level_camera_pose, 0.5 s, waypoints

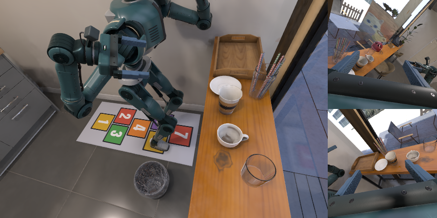R -96 263 419, 91 37 18, 8 27 -96, 110. L 134 196 746, 18 13 -97, -89 -41 -22, 110. Camera 597, -10 77 63, 99 13 0
R476566355591537518508527404110 L534549437518513403411459478110

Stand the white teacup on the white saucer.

R498587344584553493479520404110 L525540439518513403411459478110
